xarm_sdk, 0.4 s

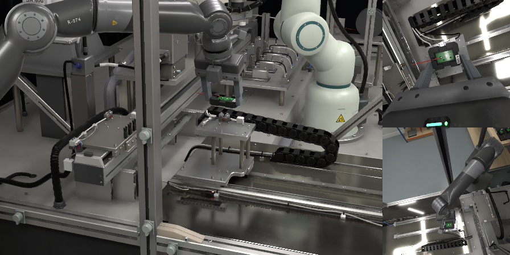R 118 -758 269, 22 -25 -94, -76 -65 -1, 69. Camera -1184 -43 793, 83 -40 -38, -43 -90 0
arm.set_servo_cartesian([118.5, -757.8, 269.2, -179.7, -19.4, -49.7])
arm.set_gripper_position(536)

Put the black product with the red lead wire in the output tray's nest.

arm.set_servo_cartesian([104.4, -768.1, 268.1, -180.2, -20.2, -45.4])
arm.set_gripper_position(459)
